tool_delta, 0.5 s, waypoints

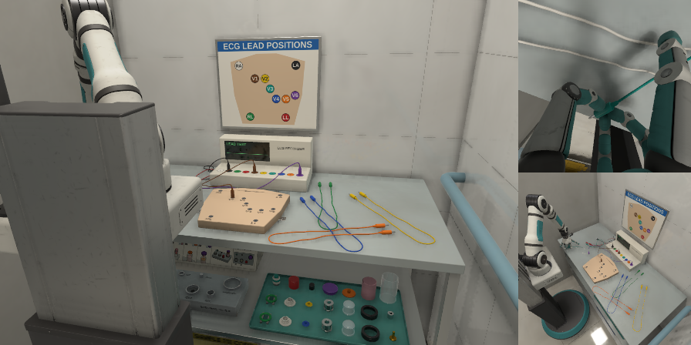R -518 545 1105, 0 100 0, 77 0 -64, 9, tips 0 -12 132, 104 -34 136, 7 11 132, -7 10 132, -96 -31 142. Base. Camera 570, -1 35 94, 100 3 0

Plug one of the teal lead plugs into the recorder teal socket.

R529499376497502486491t500511492i489503507m494491492r506491493l498499498 B500500500
